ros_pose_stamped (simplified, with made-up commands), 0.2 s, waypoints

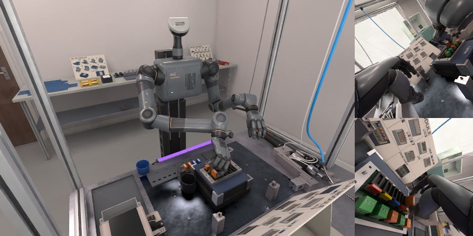R 657 -93 134, 11 -50 -86, 98 -11 19, 10, tips 13 29 122, 25 66 125, 6 45 63, -14 43 57. L 547 205 164, 42 -20 -88, -81 35 -47, 55, tips 17 -11 124, 27 -82 125, 6 -83 125, -16 -84 121. Base. Camera 1126 -445 692, -82 33 -47, 38 92 -3
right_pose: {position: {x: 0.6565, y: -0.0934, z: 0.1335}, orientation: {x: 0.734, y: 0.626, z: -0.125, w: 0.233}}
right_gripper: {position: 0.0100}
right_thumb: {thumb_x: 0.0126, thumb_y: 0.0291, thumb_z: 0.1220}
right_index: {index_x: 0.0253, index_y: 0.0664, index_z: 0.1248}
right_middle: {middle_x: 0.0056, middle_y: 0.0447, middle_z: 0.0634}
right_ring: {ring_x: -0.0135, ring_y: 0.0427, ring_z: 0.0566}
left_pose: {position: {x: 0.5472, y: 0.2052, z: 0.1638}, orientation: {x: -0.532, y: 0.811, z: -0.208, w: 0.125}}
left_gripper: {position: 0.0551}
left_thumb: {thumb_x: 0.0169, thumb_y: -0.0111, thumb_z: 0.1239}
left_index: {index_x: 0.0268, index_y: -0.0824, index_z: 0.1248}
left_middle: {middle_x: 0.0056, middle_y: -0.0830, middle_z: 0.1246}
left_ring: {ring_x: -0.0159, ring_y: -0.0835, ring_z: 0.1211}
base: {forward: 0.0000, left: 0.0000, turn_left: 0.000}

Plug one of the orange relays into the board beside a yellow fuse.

right_pose: {position: {x: 0.6577, y: -0.0963, z: 0.1283}, orientation: {x: 0.733, y: 0.627, z: -0.129, w: 0.230}}
right_gripper: {position: 0.0081}
right_thumb: {thumb_x: 0.0126, thumb_y: 0.0281, thumb_z: 0.1220}
right_index: {index_x: 0.0253, index_y: 0.0674, index_z: 0.1248}
right_middle: {middle_x: 0.0056, middle_y: 0.0448, middle_z: 0.0634}
right_ring: {ring_x: -0.0134, ring_y: 0.0427, ring_z: 0.0565}
left_pose: {position: {x: 0.5491, y: 0.2047, z: 0.1631}, orientation: {x: -0.532, y: 0.811, z: -0.207, w: 0.125}}
left_gripper: {position: 0.0552}
left_thumb: {thumb_x: 0.0170, thumb_y: -0.0109, thumb_z: 0.1239}
left_index: {index_x: 0.0266, index_y: -0.0833, index_z: 0.1248}
left_middle: {middle_x: 0.0056, middle_y: -0.0827, middle_z: 0.1247}
left_ring: {ring_x: -0.0163, ring_y: -0.0839, ring_z: 0.1211}
